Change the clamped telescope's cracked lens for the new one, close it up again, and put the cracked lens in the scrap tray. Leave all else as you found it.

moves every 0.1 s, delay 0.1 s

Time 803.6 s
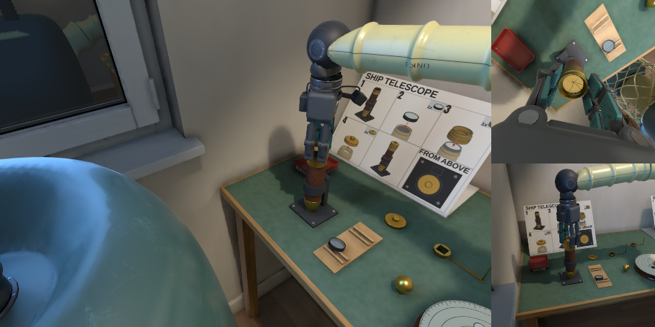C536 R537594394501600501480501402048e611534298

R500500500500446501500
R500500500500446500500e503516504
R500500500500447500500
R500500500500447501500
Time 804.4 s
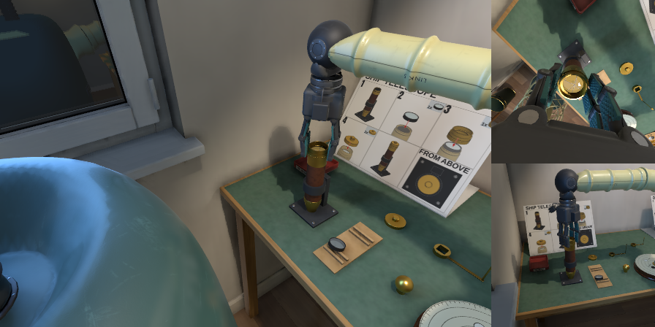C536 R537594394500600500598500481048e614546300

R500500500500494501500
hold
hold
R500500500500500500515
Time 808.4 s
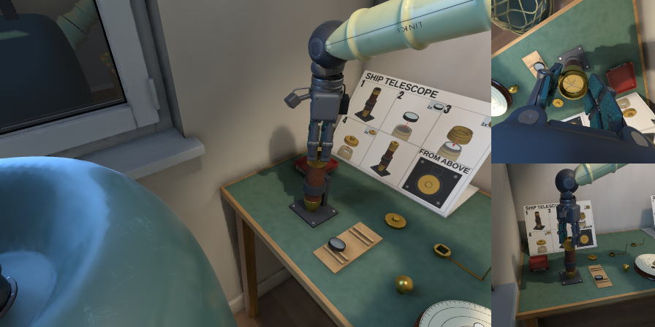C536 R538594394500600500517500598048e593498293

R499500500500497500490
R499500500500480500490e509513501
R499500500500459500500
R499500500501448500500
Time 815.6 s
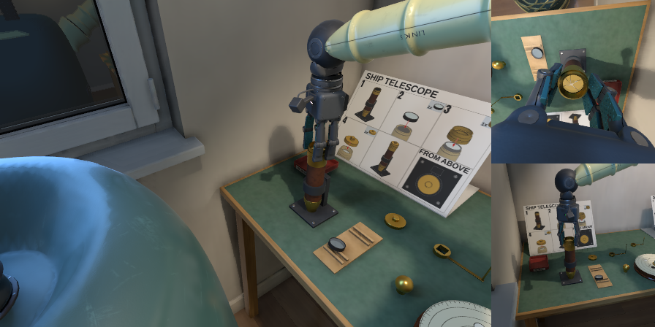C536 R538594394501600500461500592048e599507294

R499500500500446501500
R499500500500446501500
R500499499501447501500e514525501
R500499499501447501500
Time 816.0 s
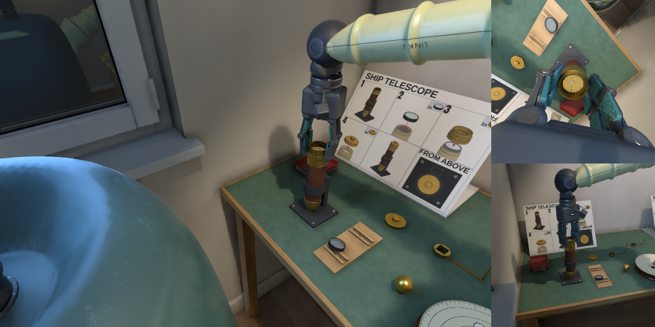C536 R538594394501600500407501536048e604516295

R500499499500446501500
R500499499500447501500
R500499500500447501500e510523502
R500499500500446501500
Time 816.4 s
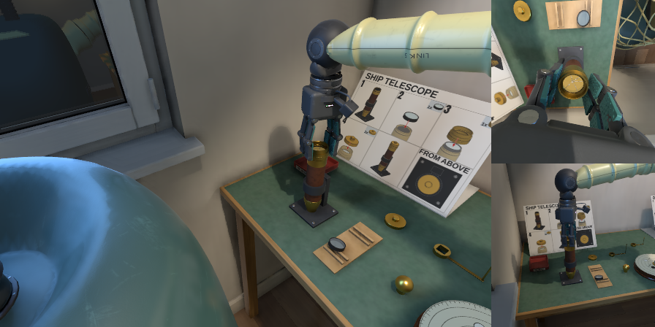C536 R537594394501600500409501458048e608525296

R500499499500446501500
R500499499500446501500
R500499499500447501500
R500499500500447501500e506520503
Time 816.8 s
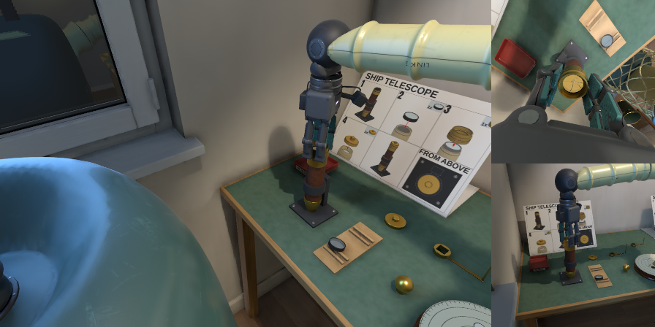C536 R537594394501600501468501405048e611533297

R500499500500447501500
R500499500500447501500
R500499500500447500500
R500499500500447500500e503516504
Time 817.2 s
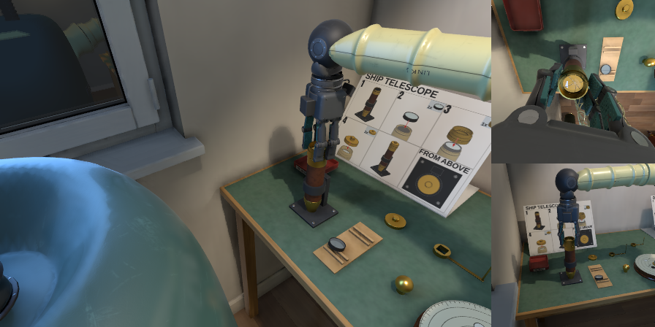C536 R537594394500600500545500411048e613540298

R500499500500446500500
R500499500500447500500
R500498500500448500500e502514503
R500498500501455500500
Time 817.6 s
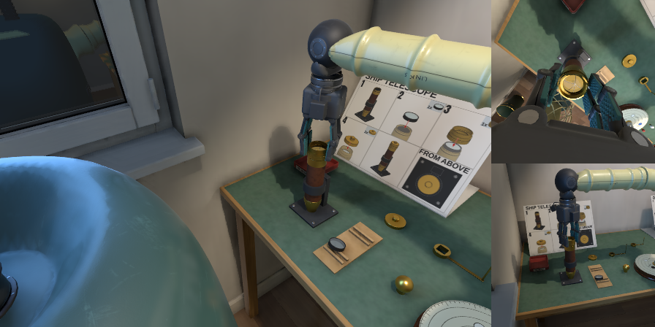C536 R537594394500600500595500469048e614546300

R500498500500474500500
hold
hold
R500499500500500500515
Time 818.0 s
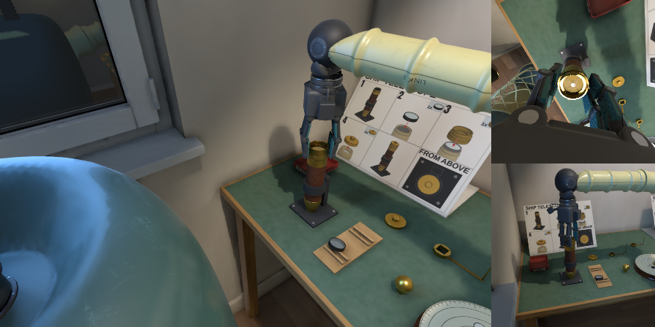C536 R537594394500600500600500492048e614548300

hold
hold
hold
R499500500500501500500
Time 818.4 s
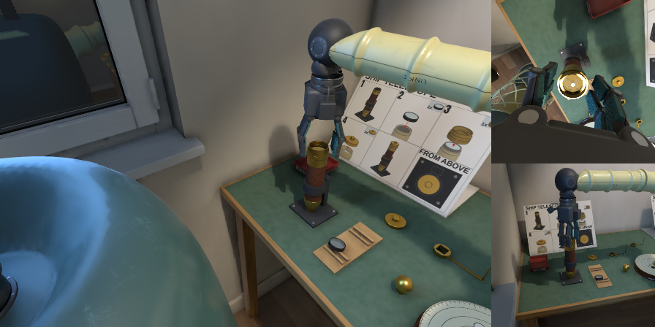C536 R538593394500600500600500492063e614548300

R499500499500516500500
R500500500500536500500
R500499500500549500500e499490497
R500499500500552500500
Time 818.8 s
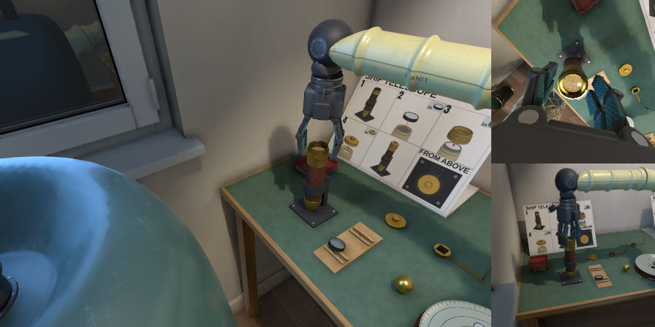C536 R538593394500600500586500449063e613545300

R500500500500552500500
R499500500500552500500
R499500500499552500500e497487498
R500499500499552500500
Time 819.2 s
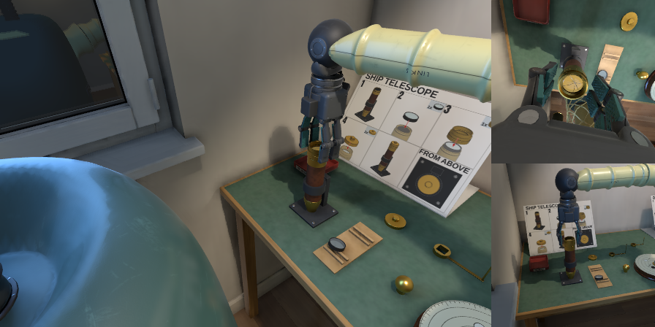C536 R537593394500600500525500403063e612538298

R500500500500552500500
R499499500500552500500
R499500500500552500500e496486497
R500500500500552500500
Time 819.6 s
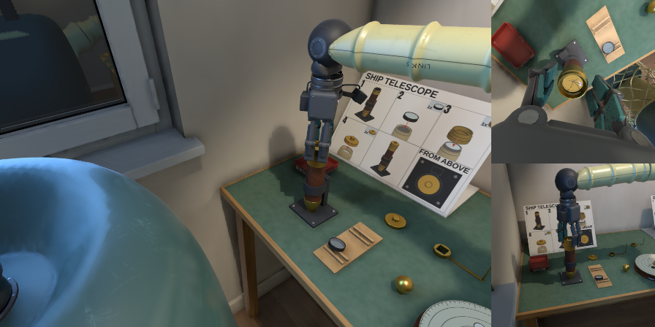C536 R537593394500600500450500414063e610531297

R500500500500552500500
R500499500499552500500e494483498
R500499500499552500500
R500500500500552500500
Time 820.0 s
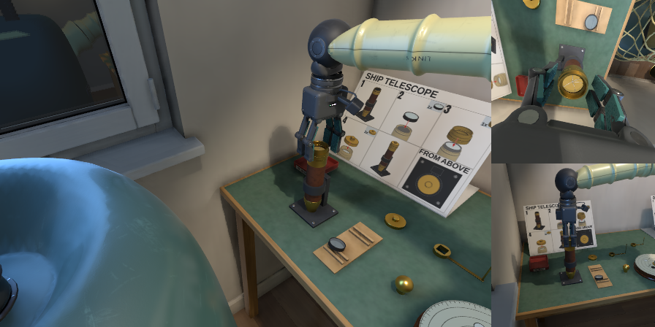C536 R537594394500600500403500474063e608524296

R500500500500552499500e493482497
R500499500499552499500
R499500500499552500500
R500500500500552500500
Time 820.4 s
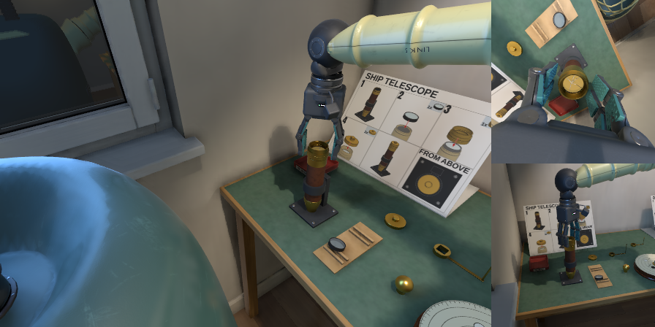C536 R538594394500600499413500550063e604516295

R499499500500552500500
R500499500500552500500e488479497
R500500500499552499500
R500500500499551500500
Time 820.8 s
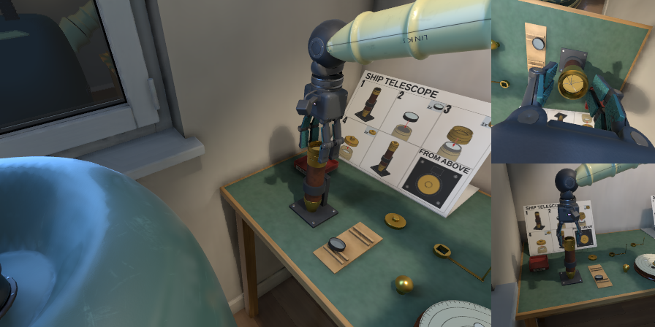C536 R538594394500600500465500594063e600508294

R499499500500540500500
R500499500500525499500
R500500500500512500500
R500500500500504500500
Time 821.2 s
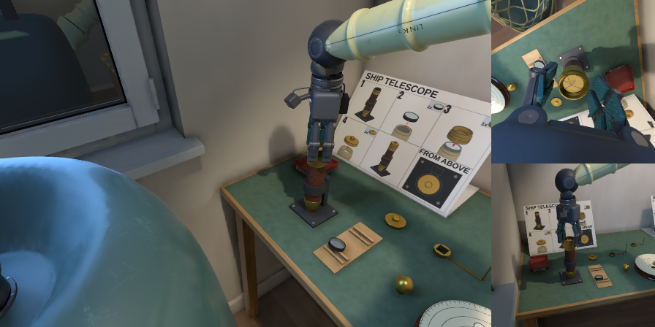C536 R538594394500600500517500599063e594500293

R500500500
R500499500500500500460
R499500500500500500460
R500500500500500500460
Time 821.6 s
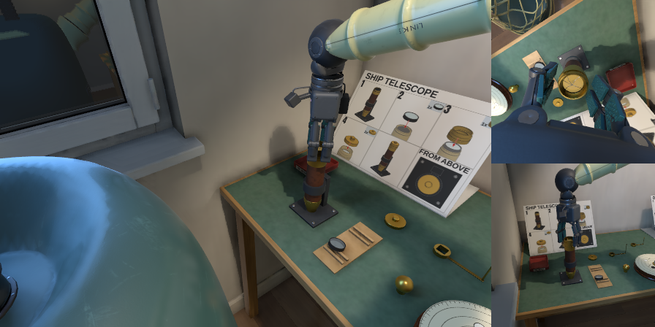C536 R538594394500600500517500598048e594500293

R500500500500500500490
R500500500500499500490
R500500500500484500490e508511501
R500500500500463500500
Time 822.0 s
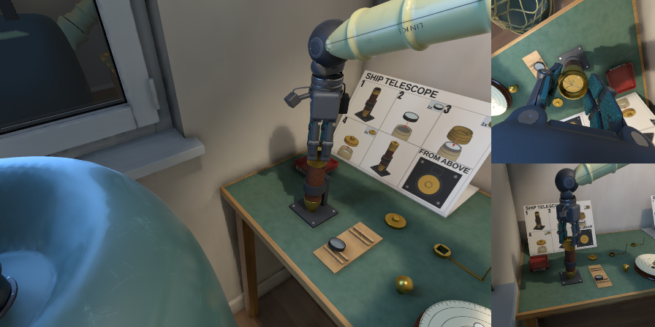C536 R538594394500600500508500600048e595501293

R500500500501450500500
R500500500501446500500
R500500500501446501500
R500500500501446501500e515526502
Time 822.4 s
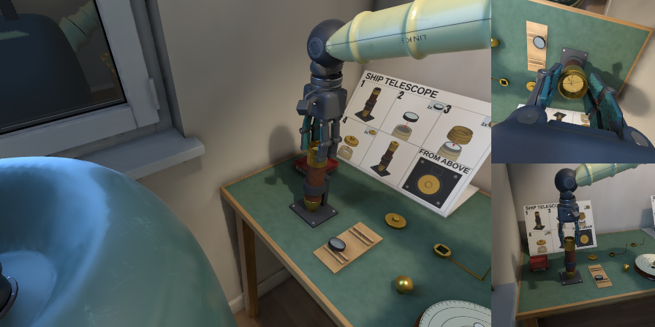C536 R538594394501600500437501577048e601511295

R500499500501446501500
R500499500501446501500
R500499500500447501500
R500499500500447501500e511524503
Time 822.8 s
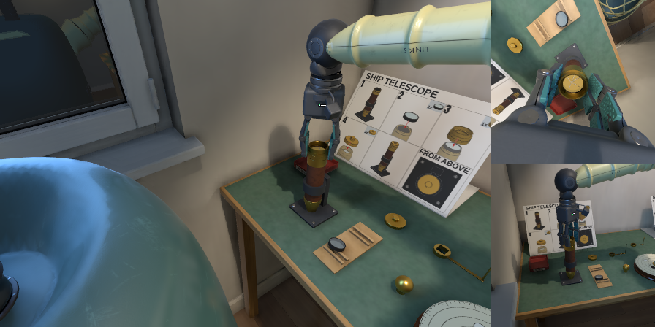C536 R537593394501600500402501518048e605518295

R500499500500447501500
R500499499500447502500
R500499499500446502500
R500499499500446501500
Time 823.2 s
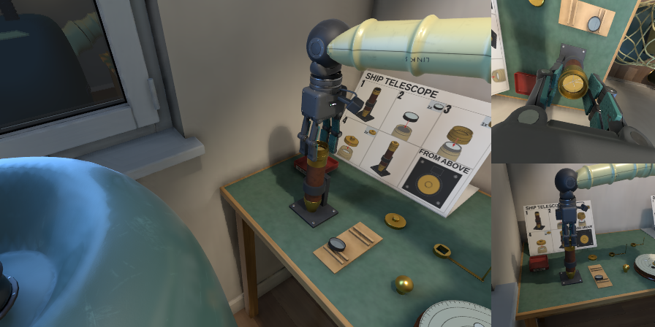C536 R537593394501600500418501442048e609527297

R500499500500447501500e506520503
R500498500500447501500
R500498500500447500500
R500498500500447500500e504516504
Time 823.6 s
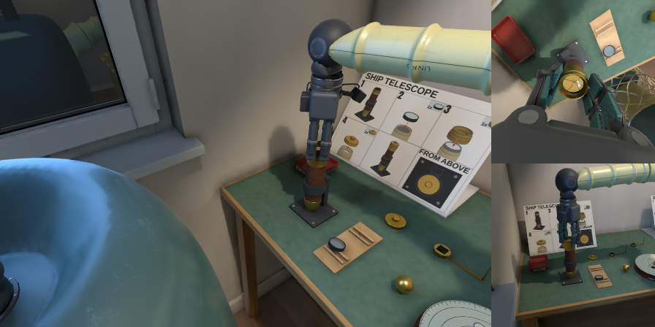C536 R537593394500600500494500400048e612536298

R500498500500446500500
R500498500500446500500
R500498500500447500500
R500498500500447500500e502514503
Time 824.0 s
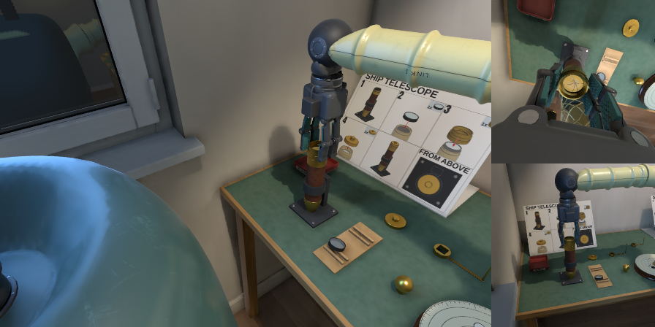C536 R537593394500600500568500427048e613542299

R500498500500447500500
R500497500501448501500
R500497499501462501500
R500500499500483500500e501507501
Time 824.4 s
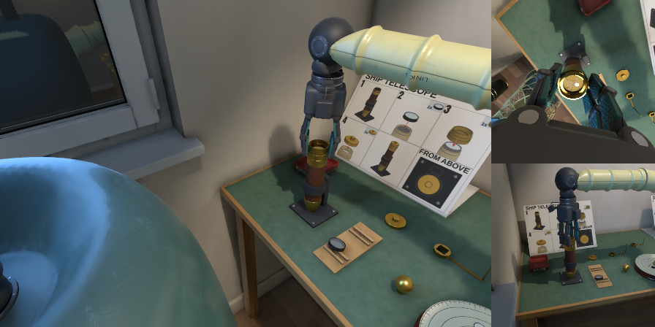C536 R538592394499600501599501488048e614547300

hold
hold
R500498500
R500491500
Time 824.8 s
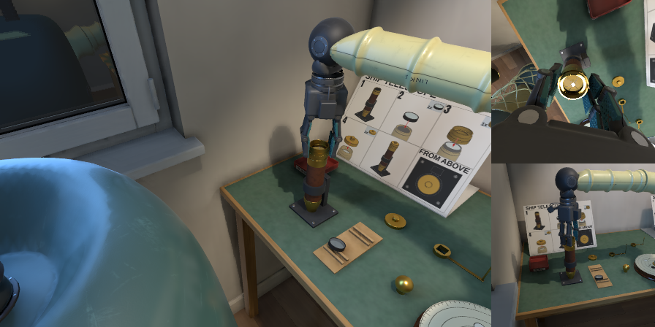C536 R538593394500600500600500492048e614548300

R504485501
R520485503
R538489506
R551495507
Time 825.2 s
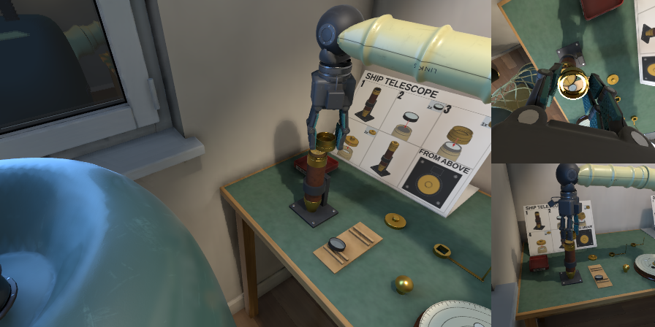C536 R543587394500600500600500492048e614546298

R553502508
R547518507
R538534506e510522489
R526547504e509527492
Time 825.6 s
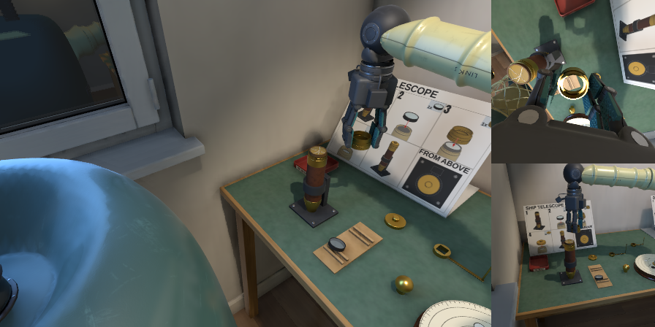C536 R566594397499600500600501492048e620552290

R514553502e507528495
R508555501e505527497
R507555501e504528498
R506553500e503526498
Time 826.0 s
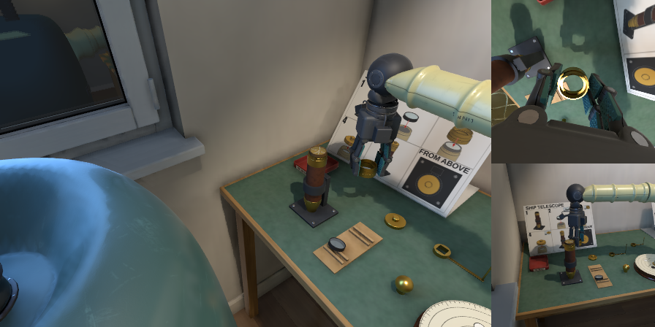C536 R571614398500600500600500492048e622561288

R505552500e503525497
R502546500e501523500
R500539500e501520500
R499528499
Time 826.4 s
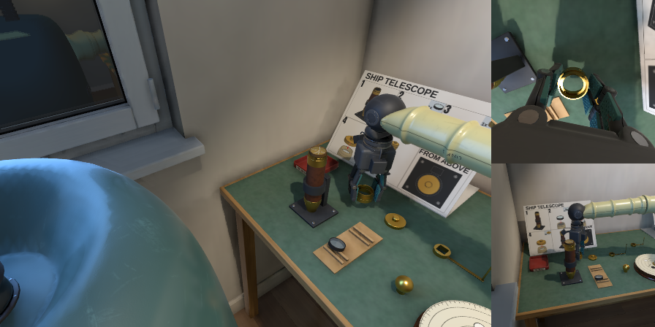C536 R573636398500600500600500491048e623571288

R500516500
R499508500
hold
hold
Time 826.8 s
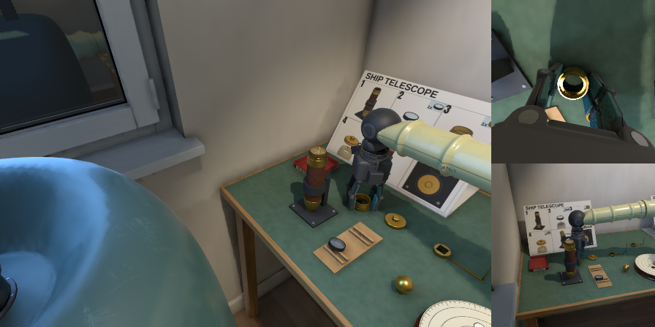C536 R573642398500600500600500491048e623576288

R500502500500500500519
hold
hold
hold
R499492500500500500489
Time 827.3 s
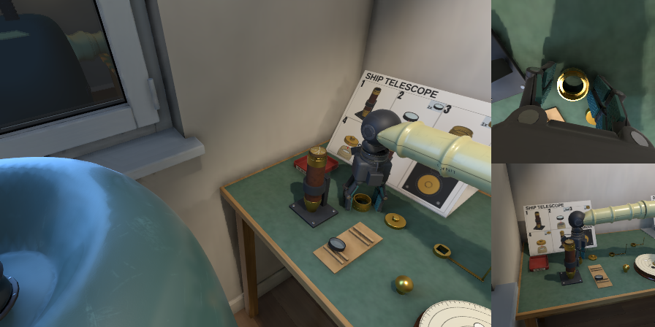C536 R574642398500600500600500491067e623576288

R499482500
R499469501
R499457500e500481499
R497449500e499478500
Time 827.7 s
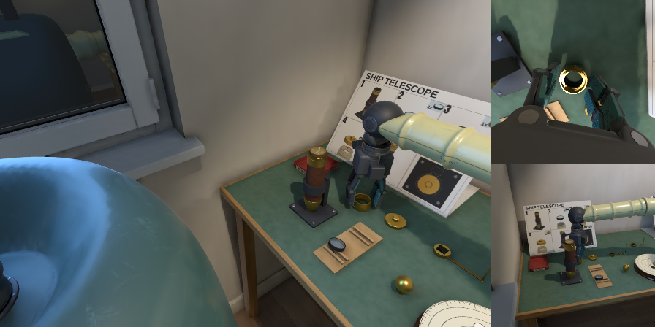C536 R573635398500600500600500491056e623572288

R494448499e498476501
R492448500e497474502
R492448500e496474503
R491448499e495473503
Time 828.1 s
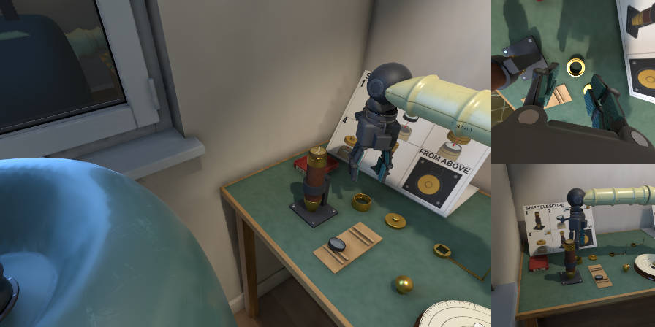C536 R571610398500600500600500491056e622559288

R489449499e494474504
R480455498e492477508
R468464496
R457476494
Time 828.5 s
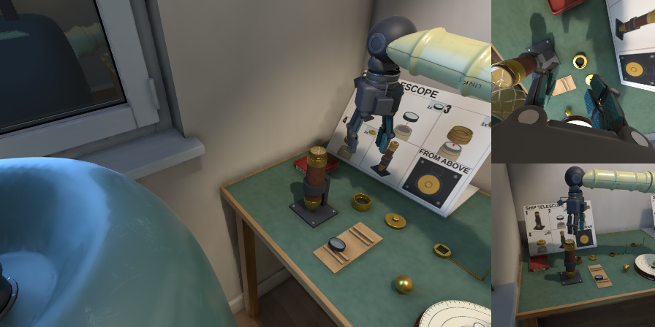C536 R566592397500600500600500491056e620551290

R452488492
R452500492
R456508493
R468514496
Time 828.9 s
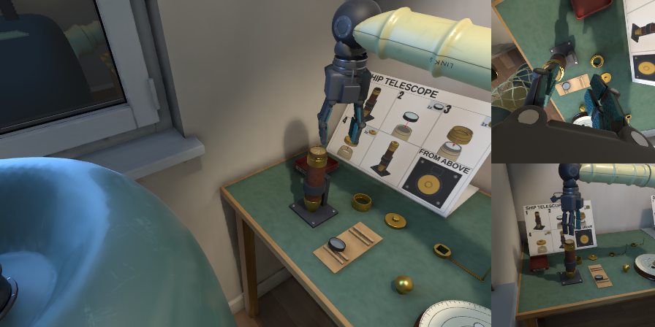C536 R546586395500600500600500491056e615545296

R485518498e499511507
R497516499
hold
hold
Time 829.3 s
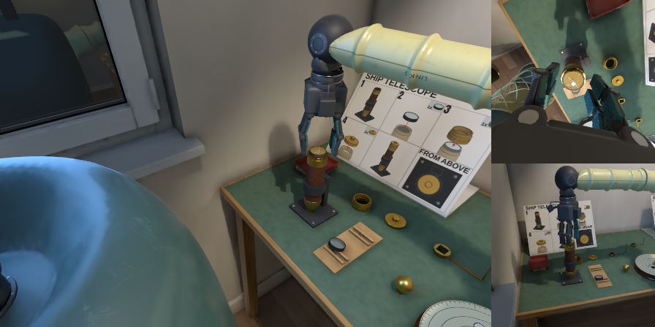C536 R538593394500600500600500491056e614548300

hold
hold
R500500500500500500460
R499500500500500500460
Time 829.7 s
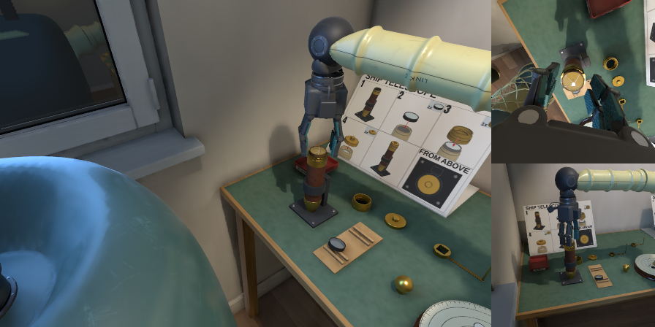C536 R538593394500600500600500491056e614548300

R499500500500500500460
R500500500500500500462
hold
R500497500
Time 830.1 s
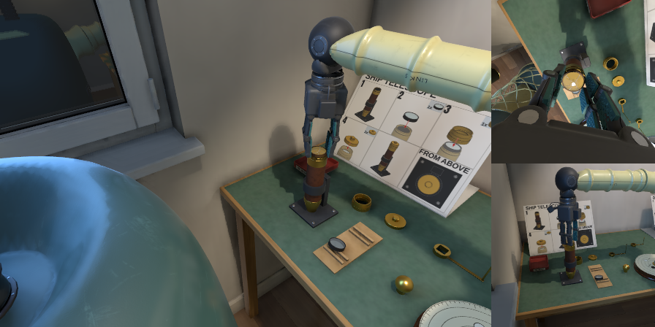C536 R538593394500600500600500491037e614548300

R500493501
R500490501
R499490500
R499494499
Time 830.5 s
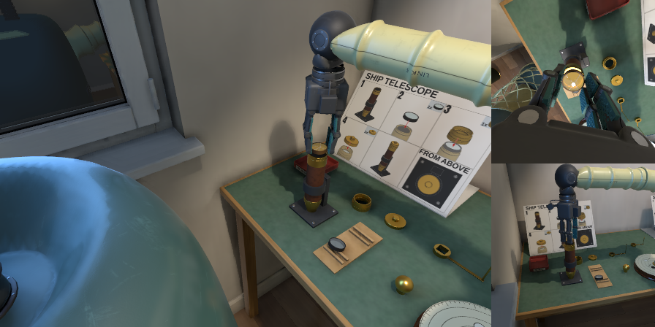C536 R538589394500600500600500491037e613546300

hold
R500500500
hold
R501499501
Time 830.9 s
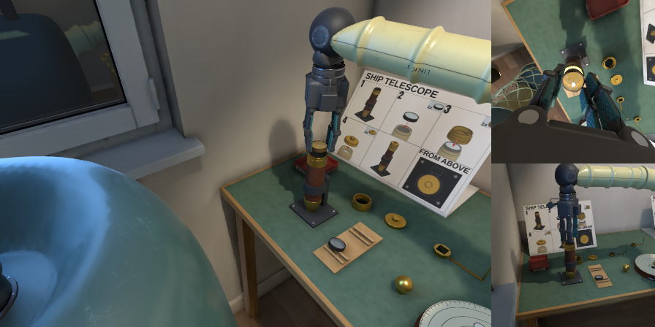C536 R538589394500600500600500491037e613546300

R507499507
R516498516
R526498525
R533499532e498505505
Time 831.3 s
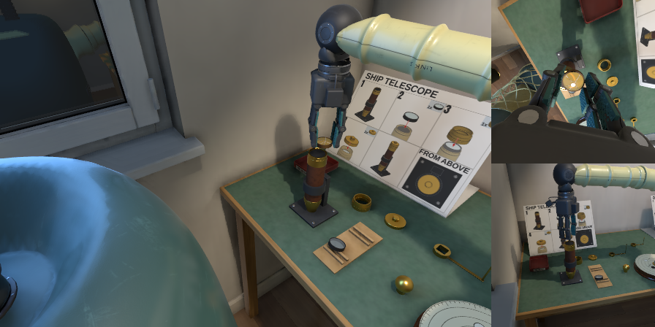C536 R543588398500600499600500492037e613546301

R536504534e497509508
R535513533501500499500
R528527526
R520540519
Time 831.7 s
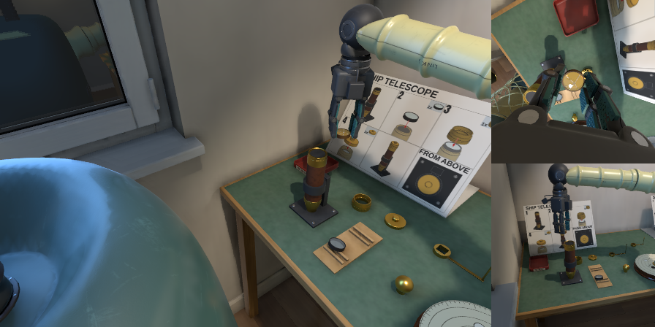C536 R559593413499600499600501491037e612551305

R512548512
R508551508
R506551506e503529502
R506551505
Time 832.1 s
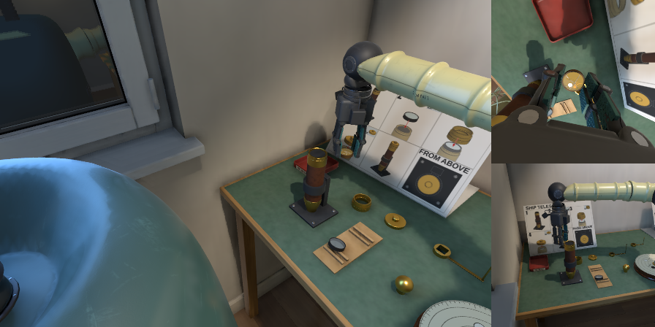C536 R563615417500600500600500491037e613562306

R505549504
R503546503
R501540501
R500532500
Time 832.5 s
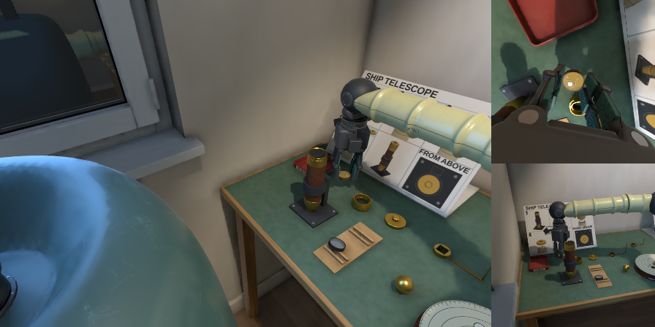C536 R565633418500600500600500492037e613569307

R500524499
R500514500
R500506500e501508501
Re501506501
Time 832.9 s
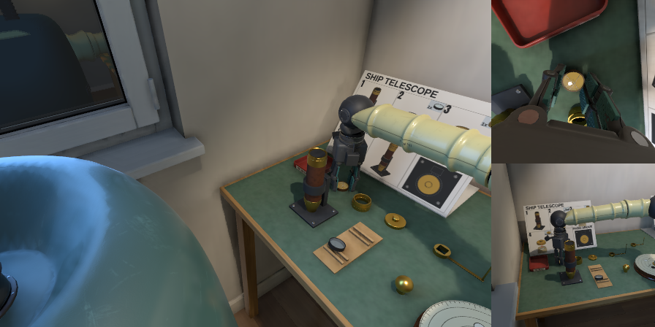C536 R565641418500600500600500492037e613575307

hold
hold
R499502500500500500518
hold
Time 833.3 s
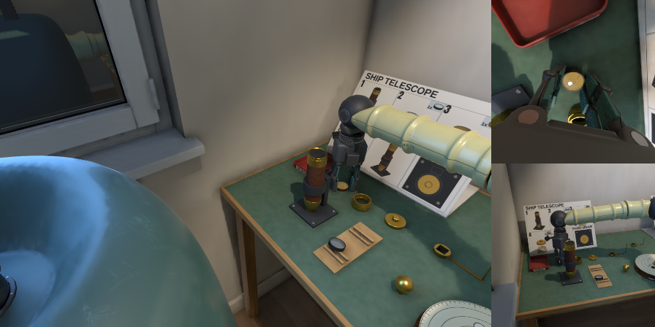C536 R565641418500600500600500491038e613576307

hold
hold
R500497500
R500488499
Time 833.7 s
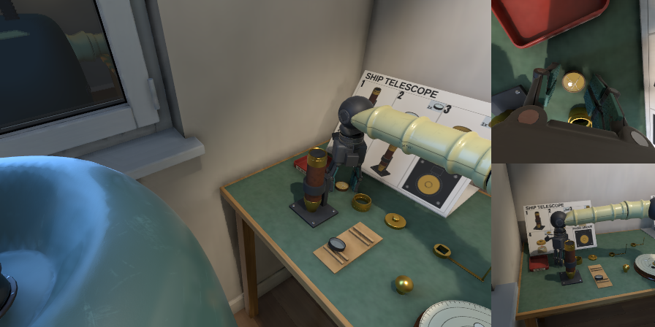C536 R565642418500600500600500491056e613576307

R501477496500501500500
R504470484498505501500
R508471470496510502500
R512478461495514502500
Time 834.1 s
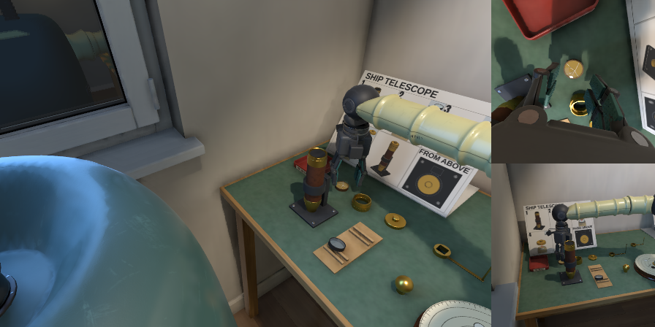C536 R567631412499600498599501484056e616569302

R512485456494516503500
R510488454493518503500e517497466
R506490453493518503500e516499465
R498494453493517503500e514500467
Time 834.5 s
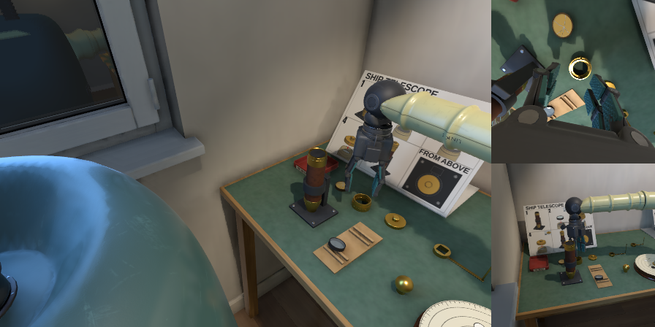C536 R571625392493599491591503460056e623567286

R490497453493517503500
R480502456493518503500
R473507460493518503500
R467511465493517504500
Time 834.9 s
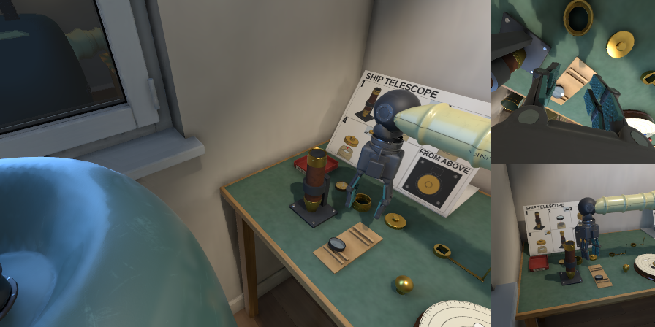C536 R564625376487598487580502440056e627567277

R465512469493516504500e504510490
R472515476495513503500e502511494
R480516483497508502500e502511495
R490510491498504501500
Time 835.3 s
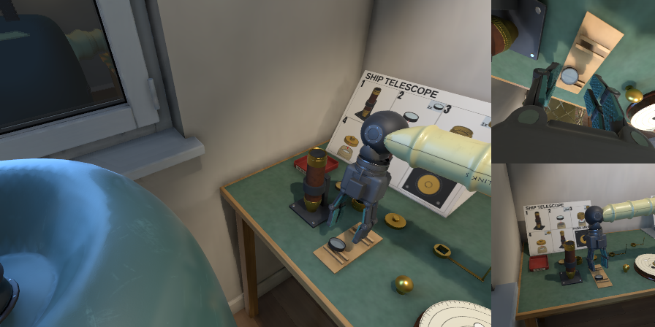C536 R551632364479596483565501424056e628571271

hold
hold
R499500500
hold
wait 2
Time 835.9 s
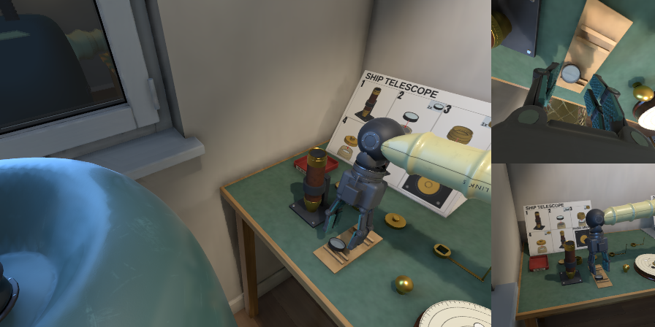C536 R550633363479596483564500423056e628572271

R499500501
hold
R499500500
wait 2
R498506500501500500500
